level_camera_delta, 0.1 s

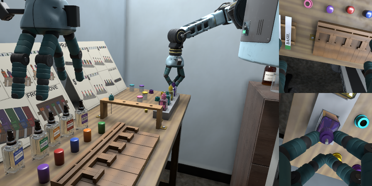R 172 215 983, 0 100 0, -100 0 -8, 13, tips 19 -13 130, 19 16 131, -19 5 130, -19 -6 131. L -146 82 351, 0 100 0, 13 0 99, 112, tips 19 66 131, 19 -66 131, -19 -66 131, -19 66 131. Base. Camera 301, 1 27 96, 100 -4 0

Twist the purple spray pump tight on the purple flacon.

R504501500500529500487t500512495i500480491m500483490r500517490 L500500500 B500500500
